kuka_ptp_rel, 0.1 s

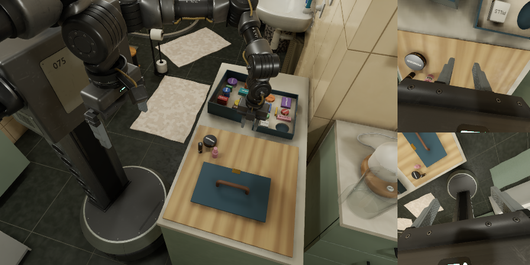R joints 131 19 -85 121 -84 42 -164, 371 -109 460, 0 0 -100, 0 -100 0, 110. L joints 92 41 -113 94 -68 -1 61, 529 340 104, 0 1 -100, 99 16 0, 39. Torso joints 776. Camera 692 -347 868, -32 56 -77, 86 51 0

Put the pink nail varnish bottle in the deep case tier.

L: PTP_REL {A1 -0.34, A2 -1.43, A3 0.82, A4 2.47, A5 -0.77, A6 -0.80, A7 3.29}
